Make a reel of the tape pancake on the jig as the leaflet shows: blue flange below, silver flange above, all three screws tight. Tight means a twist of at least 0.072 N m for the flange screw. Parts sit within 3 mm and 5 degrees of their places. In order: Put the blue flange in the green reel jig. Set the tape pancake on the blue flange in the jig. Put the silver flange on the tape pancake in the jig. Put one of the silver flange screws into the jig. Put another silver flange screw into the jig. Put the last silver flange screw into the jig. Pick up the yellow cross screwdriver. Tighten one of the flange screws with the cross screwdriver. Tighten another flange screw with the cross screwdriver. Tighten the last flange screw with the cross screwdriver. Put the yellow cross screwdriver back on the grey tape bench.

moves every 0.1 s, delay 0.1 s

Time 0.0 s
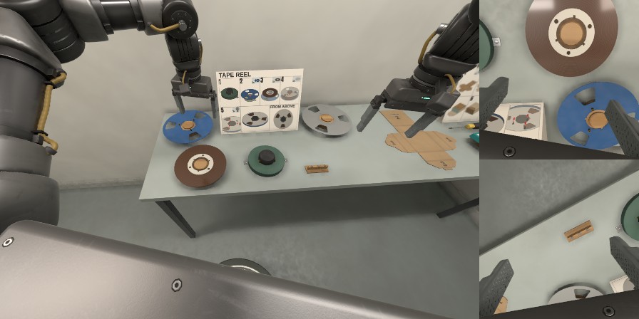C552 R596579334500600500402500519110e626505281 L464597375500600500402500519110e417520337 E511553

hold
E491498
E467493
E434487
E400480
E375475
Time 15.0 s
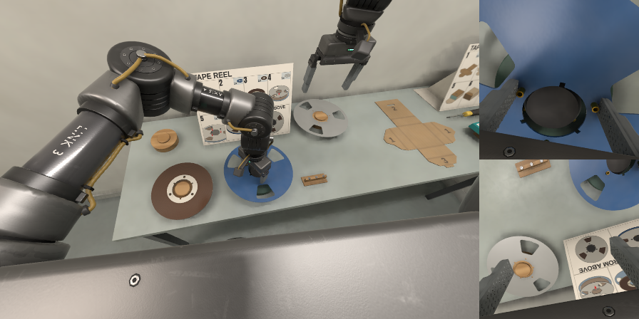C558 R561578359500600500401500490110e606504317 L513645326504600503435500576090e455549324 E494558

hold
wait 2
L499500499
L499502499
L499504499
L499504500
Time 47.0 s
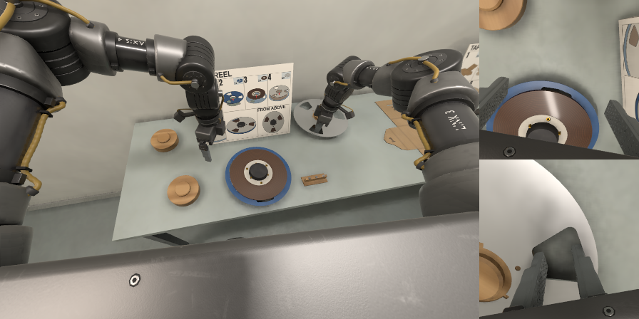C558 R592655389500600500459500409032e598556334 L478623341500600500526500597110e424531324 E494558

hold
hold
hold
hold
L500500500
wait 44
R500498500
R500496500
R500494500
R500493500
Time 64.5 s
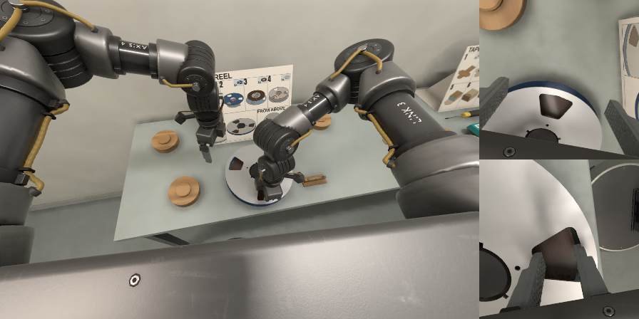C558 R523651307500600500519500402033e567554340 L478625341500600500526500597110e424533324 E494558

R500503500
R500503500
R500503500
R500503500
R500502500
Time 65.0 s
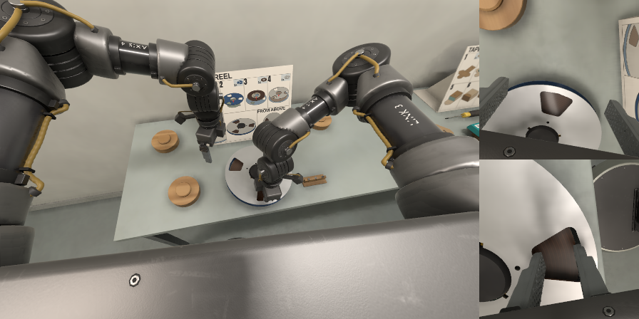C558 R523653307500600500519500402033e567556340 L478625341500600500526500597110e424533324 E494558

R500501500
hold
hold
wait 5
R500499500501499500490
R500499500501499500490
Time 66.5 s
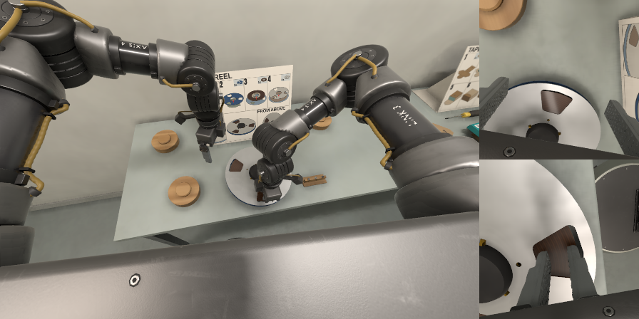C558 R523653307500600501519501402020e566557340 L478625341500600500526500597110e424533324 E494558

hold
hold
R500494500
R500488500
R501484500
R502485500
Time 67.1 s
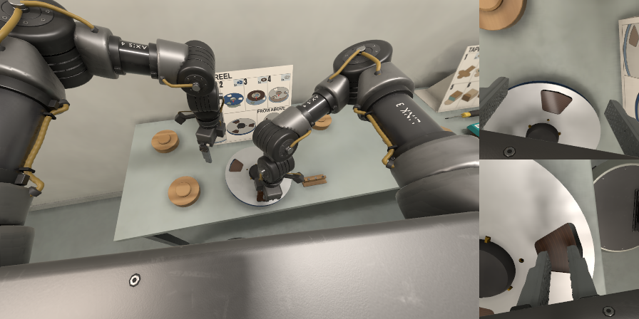C558 R523650307500600501519501402020e566555340 L478625341500600500526500597110e424533324 E494558

R509490503
R518495506
R530497510
R539498513500501500504
R546499515e558494489
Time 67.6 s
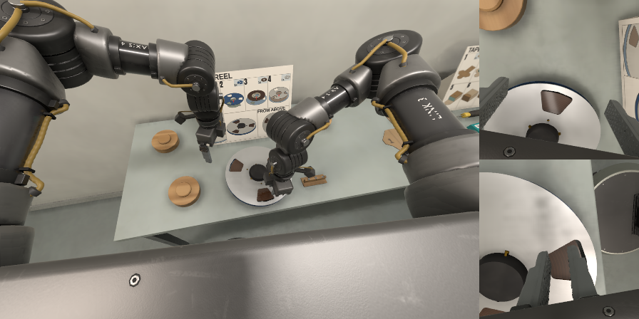C558 R533646310500600501519501402020e576550339 L478625341500600500526500597110e424533324 E494558

R548500516
R546500516
R545500516
R540503514
R536506513499500499500
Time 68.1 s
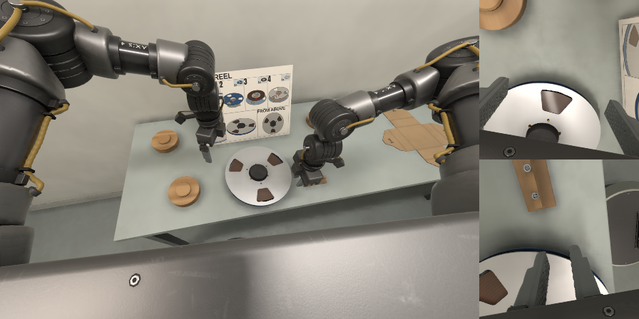C558 R556646319499600501518501402024e606548330 L478625341500600500526500597110e424533324 E494558

R530508512499500499503e528501483
R525509510
R519508507
R513506505501500500495
R506502503
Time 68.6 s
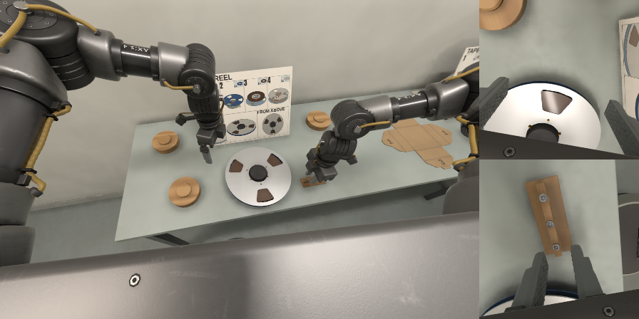C558 R570652324500600499519499402027e621551321 L478626341500600500526500597110e424534325 E494558

hold
R500500500
hold
hold
hold
R500502499500500500503
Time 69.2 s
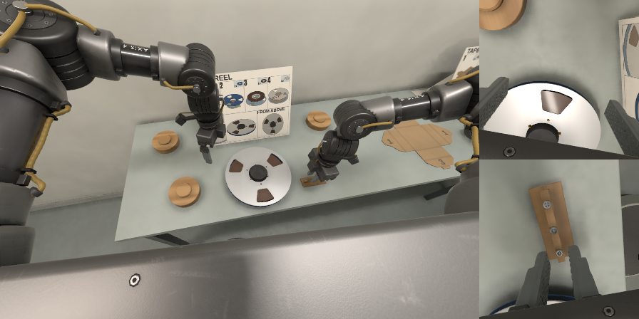C558 R571652324500600500519500402022e623551320 L478626341500600500526500597110e424534325 E494558

R499505500500500500495
R499508500
R499510501500501500491
R500509500
R500507500500500500500
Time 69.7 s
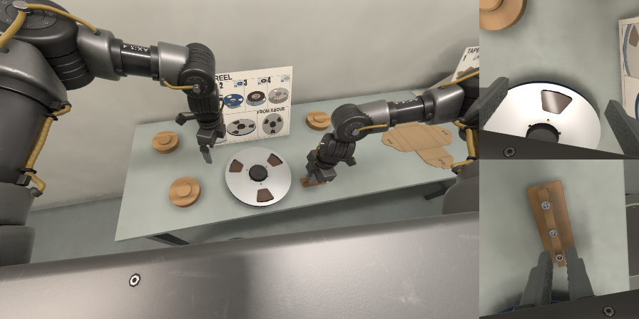C558 R571656324500600500518500402016e622554320 L478626341500600500526500597110e424534325 E494558

R500504500
hold
hold
R500500500500500500484
hold
hold
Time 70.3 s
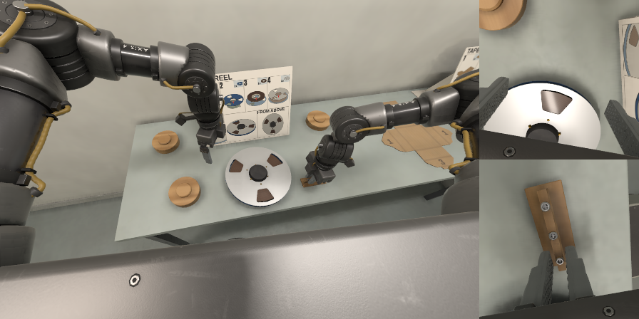C558 R571657324500600500518500402009e622555320 L478626341500600500526500597110e424534325 E494558

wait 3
R500498500
R500496500
R500494500
R500494500
R500494500
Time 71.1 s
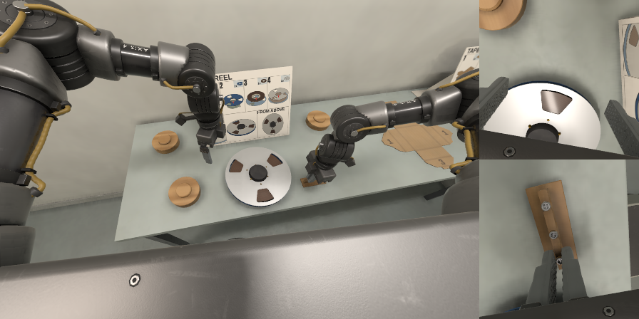C558 R571656324500600500518500402008e622554320 L478626341500600500526500597110e424534325 E494558

R500494500
R500495500
R499496499
hold
hold
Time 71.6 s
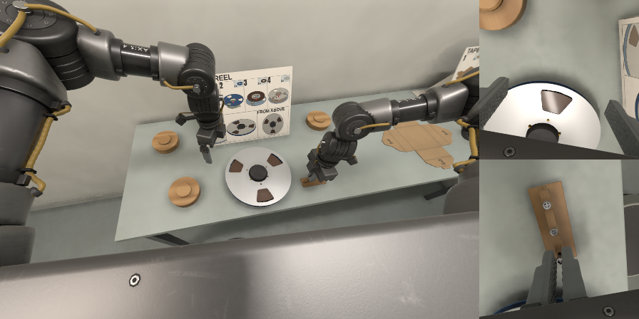C558 R571653324500600500518500402008e623553320 L478626341500600500526500597110e424534325 E494558

hold
R498497502500498500500
R495493503500496500500
R490490504500493500500
R486489505500491500500
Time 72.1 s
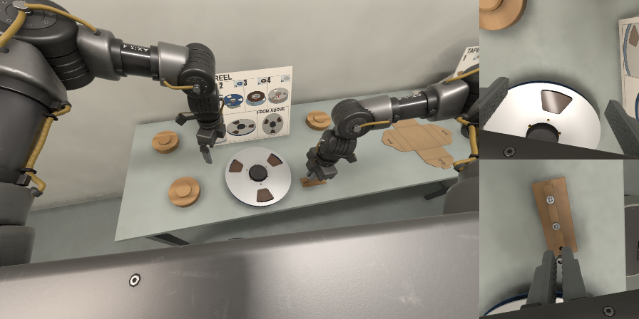C558 R569651325500600500522500402008e622552321 L478626341500600500526500597110e424534325 E494558

R481492507500487500500
R477495508500485500500
R474497510500483500500e473495517
R473498512500483500500
R472499512500483500500
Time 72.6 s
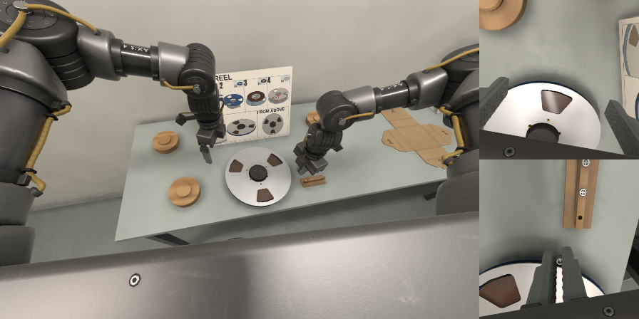C558 R558648329500600500546500411008e612549327 L478626341500600500526500597110e424534325 E494558

R471499512500483500500
R471499513500482500500
R471499512500483500500
R471499511501483501500
R473499509501483501500
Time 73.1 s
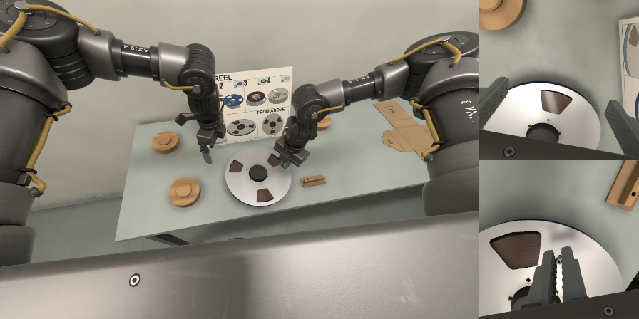C558 R543648336500600499571499430008e597548334 L478626341500600500526500597110e424534325 E494558

R475499507500483500500
R477500505500484500500e475496507
R480502503500486500500
R485504501501489500500
R490507499500493500500
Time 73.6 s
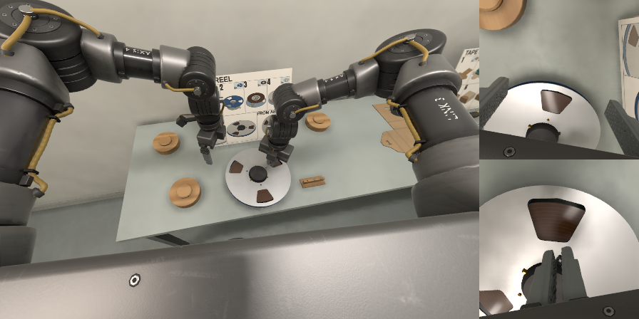C558 R531650339500600500588500452008e584549338 L478628341500600500526500597110e424535325 E494558

R493507499500496500500
R497505499
R499502500
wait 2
R499500500
R499501500
R498502500
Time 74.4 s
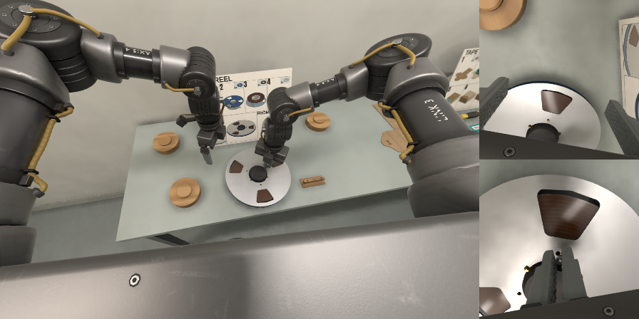C558 R529652339500600500590500457008e580551339 L478628341500600500526500597110e424535325 E494558

R498502500
R499502500
R499502500
R500502500
R500503500
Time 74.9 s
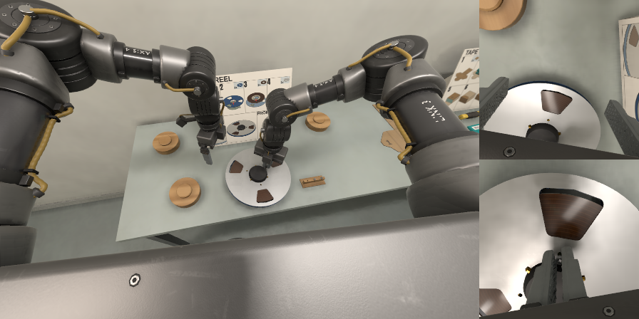C558 R528654339500600500590500457008e580552339 L478628341500600500526500597110e424535325 E494558

R500503500
R500503500
hold
R500501499
hold
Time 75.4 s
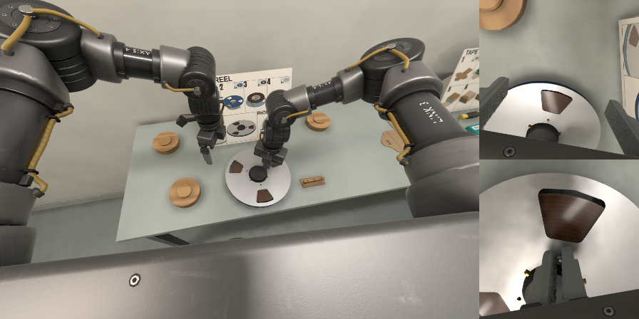C558 R528655339500600500590500457008e580553339 L478628341500600500526500597110e424535325 E494558

hold
hold
R500500500500506500500
R500500499500513500500
R500500499500517500500
R500500499500517500500
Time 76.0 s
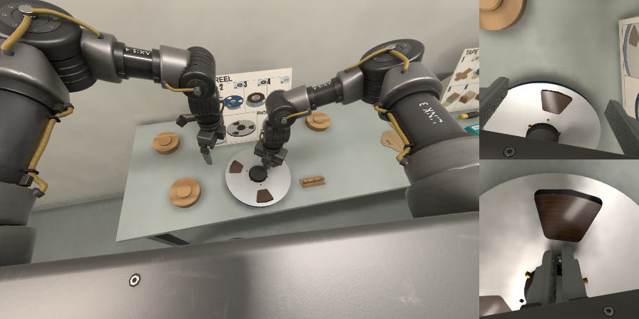C558 R528655339500600500586500449008e580554339 L478628341500600500526500597110e424535325 E494558

R500501499500516500500
R500500499500516500500
R500500499500517500500
R500500499500517500500
R499500499500516501500
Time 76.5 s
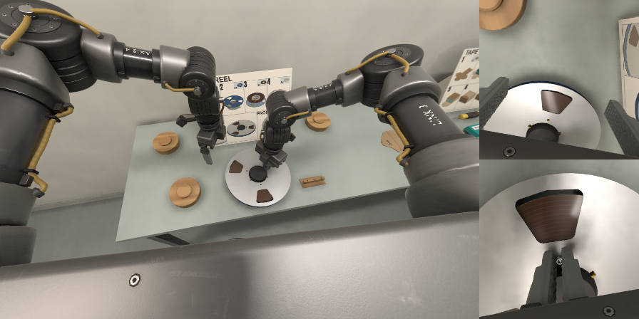C558 R529655339500600500567500426008e581556339 L478628341500600500526500597110e424535325 E494558

R499500499500516501500
R499500499500517500500e500500500
R499500499500517500500
R499500499500516500500
R499500499500515500500
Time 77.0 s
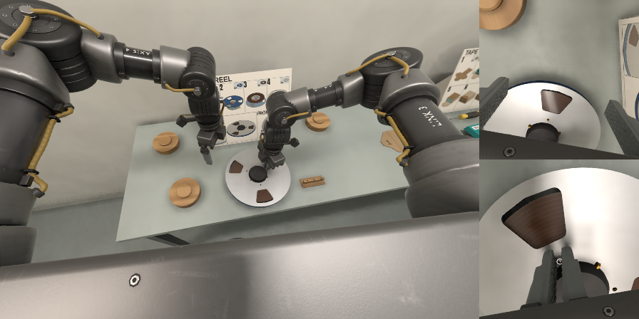C558 R529656338500600500542500409008e581557338 L478628341500600500526500597110e424535325 E494558

R499500499500510501500
hold
hold
R499500500499500500514
R499500500499500500505
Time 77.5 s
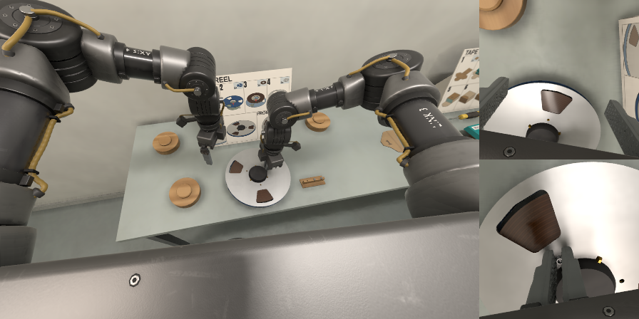C558 R529656338500600500528500404008e582558338 L478628341500600500526500597110e424535325 E494558

hold
R500500497500499500500
hold
R500500499
hold
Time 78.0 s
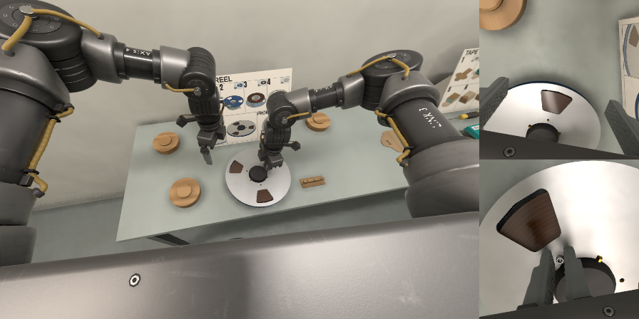C558 R529656338500600500529500404012e582558338 L478628341500600500526500597110e424535325 E494558

hold
R500493499 L496498497500498500500
R500487499500500500505 L491496495500497500500
R502484499500501500500 L483494492500494500500e484490496
R508487497500502500500 L477492488500492500500e479484493
R522490494500503500500 L472490485500490500500
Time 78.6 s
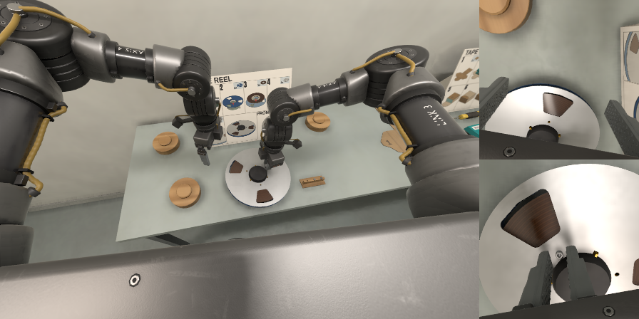C558 R529652338500600500528500404018e583555338 L474627339500600500521500598110e420533324 E494558

R537494490500504500500e535492491 L470488484500489500500
R547496487500504500500 L469488485500489500500
R550498485500504500500 L468488484499489500500e467490488
R547500486 L468488483499488500500
R542503488500502500500 L468488484500488500500
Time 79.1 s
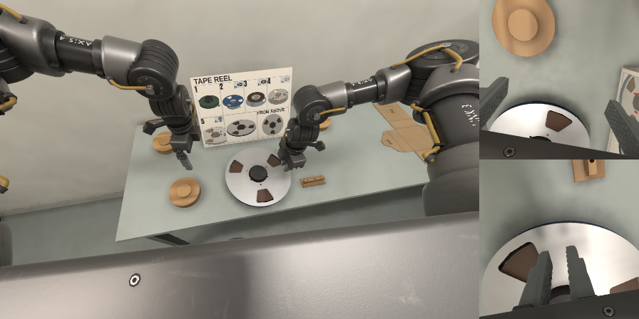C558 R547648333500600500522500402018e602551332 L458621331500600500502500600110e404527318 E494558

R541507489 L467489484500488500500
R539509490499502499500 L469489484499489500500
R536511491 L472490485499490500500
R533512492500501500500 L475491487499491501500e477491483
R524510495 L481493490500493501500
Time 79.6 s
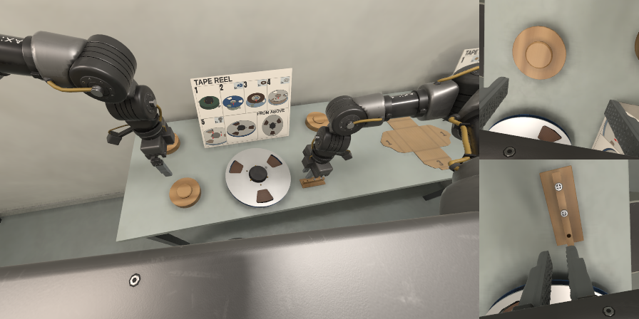C558 R568652327500600500519500402018e621554321 L442615323501600500481500598110e387524310 E494558

R516507496500501500500 L488495494500495500500e491490490
R508503498 L494498497
L497500499
hold
hold
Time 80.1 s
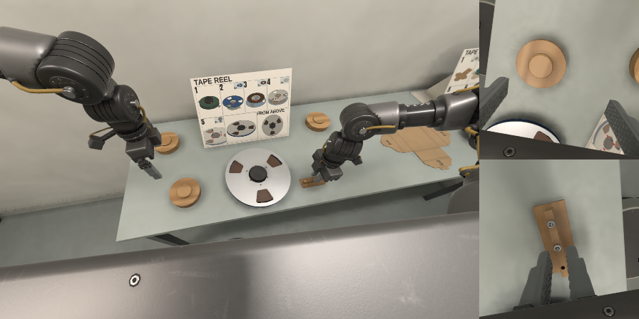C558 R576655325500600500518500402018e628556315 L436613320500600500474500597110e382520305 E494558

R500500500
hold
R500501500
R500503500
R500505500500500500503
R500507500
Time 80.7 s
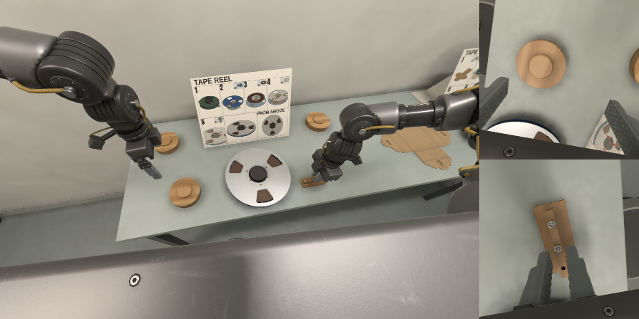C558 R576656325500600500518500402018e628556315 L436613320500600500474500597110e382520305 E494558

R500507500500500500497
R500507500
R500504501
hold
hold
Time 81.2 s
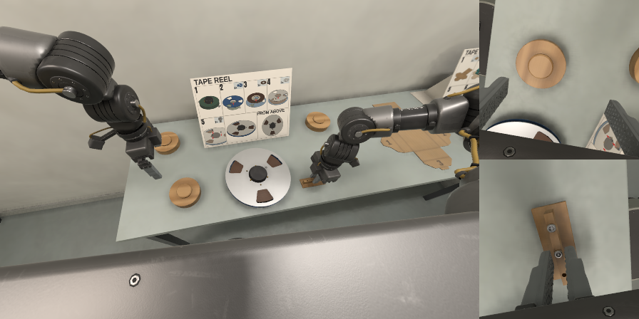C558 R576659326500600500518500402015e627558316 L436613320500600500474500597110e382520305 E494558

R500500499500500500485
hold
hold
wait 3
R500497500
R500495500
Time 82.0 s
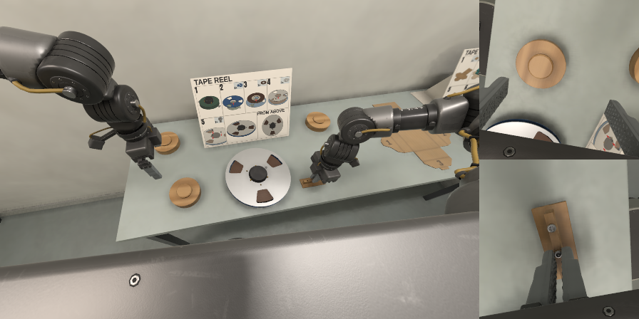C558 R576659326500600500518500402008e627558316 L437613320500600500474500597110e382520305 E494558

R499492500
R499490500
R497489501
R493489501500501500500
R486489501e488491511
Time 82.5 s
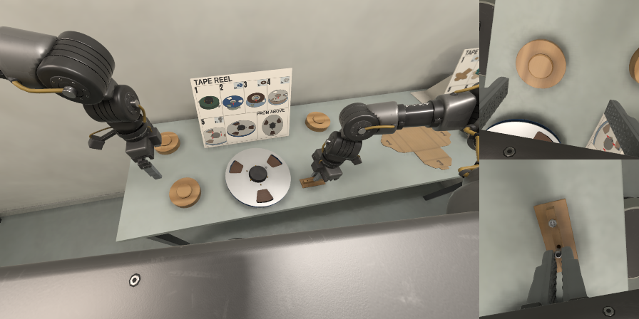C558 R575655326500600500518500402008e628556316 L436613320500600500474500597110e382520305 E494558

R479489501500501500500
R473490502
R468491503500501500500
R469495503500502500500
R471498503
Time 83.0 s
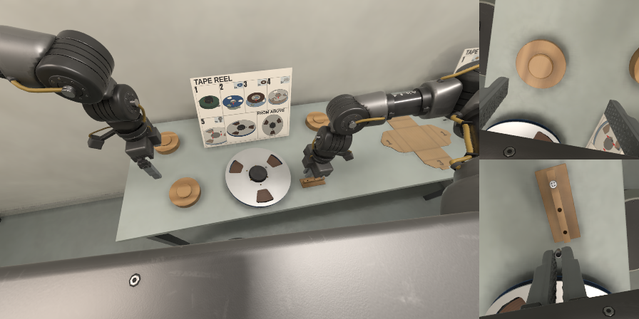C558 R564649327500600500516500401008e618552323 L436613320500600500474500597110e382520305 E494558

R472499503500501500500
R473499503500501500500
R472499504e471498514
R471499504500501500500
R471499504500501500500
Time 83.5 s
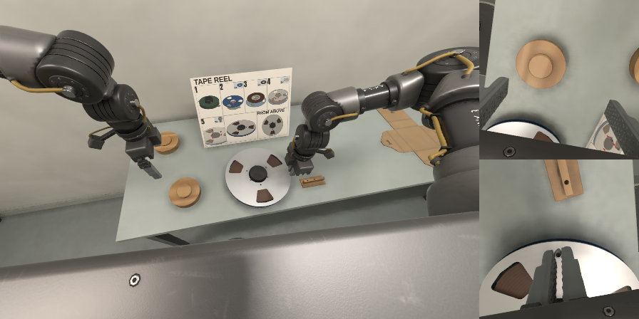C558 R549649328500600500514500401008e603553332 L436613320500600500474500597110e382520305 E494558

R471499504500501500500
R471499505500502501500
R471499504
R471498504500501500500
R472498504
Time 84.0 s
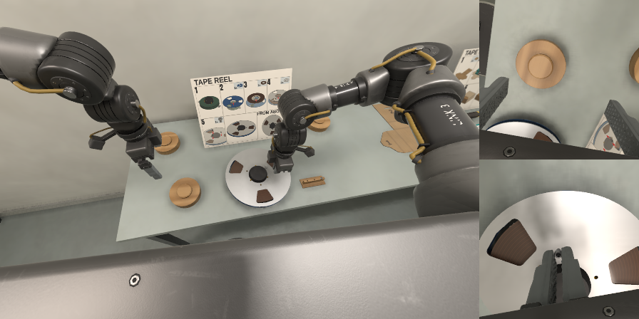C558 R534648331500600500512500401008e589554337 L437613320500600500474500597110e382520305 E494558

R472499504500501500500
R472500503e471498505
R473500503501501500500
R474499503501502500500 L500499500
R475498503
